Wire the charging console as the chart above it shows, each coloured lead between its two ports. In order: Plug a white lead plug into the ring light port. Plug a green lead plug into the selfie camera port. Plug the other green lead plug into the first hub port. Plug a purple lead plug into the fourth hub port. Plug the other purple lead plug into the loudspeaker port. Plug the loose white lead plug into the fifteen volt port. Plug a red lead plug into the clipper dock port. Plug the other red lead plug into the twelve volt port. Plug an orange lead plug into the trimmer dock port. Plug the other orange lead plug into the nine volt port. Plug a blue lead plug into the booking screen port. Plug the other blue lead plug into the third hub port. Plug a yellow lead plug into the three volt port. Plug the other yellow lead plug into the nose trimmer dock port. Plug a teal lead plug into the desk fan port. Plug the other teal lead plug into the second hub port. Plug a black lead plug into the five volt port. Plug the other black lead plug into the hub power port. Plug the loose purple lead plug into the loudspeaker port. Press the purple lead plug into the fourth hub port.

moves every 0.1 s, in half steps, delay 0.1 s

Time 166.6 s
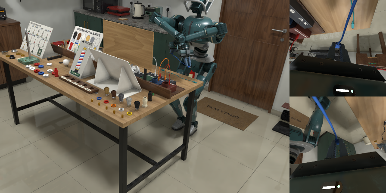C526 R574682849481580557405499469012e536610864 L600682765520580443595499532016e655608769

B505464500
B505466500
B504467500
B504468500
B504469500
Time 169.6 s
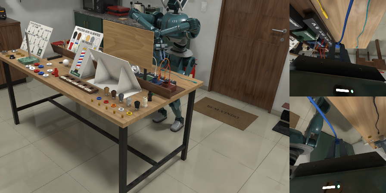C526 R525682878481583553404496472012e487609898 L553682796518582446593504537016e608608802

R475494445472514505500 L494494492512478528500
R473496446472514505500 L492496492512476528500
R473496446473514507500 L491496493510476528500
R473494446473514507500 L492496492510478528500
R475494445472514505500 L492494492512478528500
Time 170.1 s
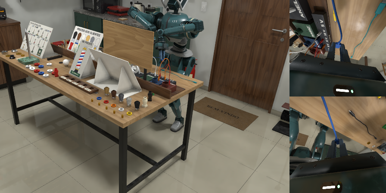C526 R519681863482593533402485488012e485606902 L551680794505590457579522557016e617611800

R475496445472514505500 L491496493512476528500
R475496445472514505500 L488496492512476528500
R475496445473514507500 L490496491512478528500
R475494445473514507500 L491494493512478528500
R474496444472512505500 L491496493510478528500
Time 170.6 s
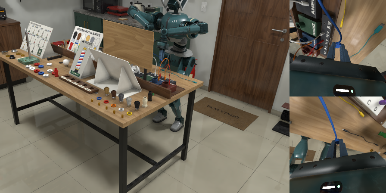C526 R512680848480597510402479506012e484605904 L548679792490594467557533575016e627614799

R471496443470514506500e503492501 L489496494510478528500
R472496444473514507500 L487494495512478528500
R472494444473514507500 L489494494512478528500
R472496444472512505500 L488496492512476528500
R474496444472512505500 L486496493512476528500e525508503
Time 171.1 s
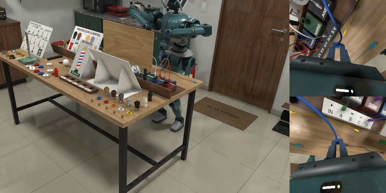C526 R504678832474596488405478524012e485604903 L545678790471592472530536588016e635618799

R475498445473514507500 L487494495510478528500
R474500444473514507500 L487494495510478528500
R474502444472514505500 L486494493512478528500
R472502444472514505500 L486494493512478528500
R473502442471514508500 L484494494512478528500
